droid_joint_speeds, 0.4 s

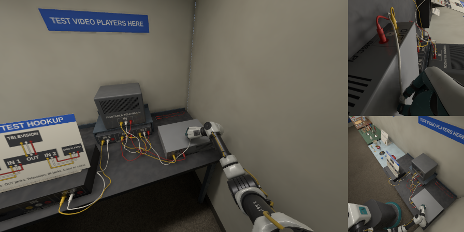R joints 30 31 77 68 -65 -108, 624 -373 103, 73 -12 -68, 16 99 0, 1, tips 15 35 125, 15 59 127, 6 44 74, -10 40 66, -22 40 59. Torso joints 367. Base. Head -21 32. Camera 87 -37 688, 77 -31 -56, -37 -93 1

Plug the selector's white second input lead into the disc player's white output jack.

[0.00, 0.00, 0.00, 0.01, 0.01, -0.01, 1.00, 0.005, 0.025, -0.011, 0.006, -0.020, -0.011, 0.000, 0.000, -0.010, 0.000, 0.000, -0.007, 0.002, 0.000, -0.008, 0.000, 0.000, 0.000, 0.000, 0.00, 0.00]
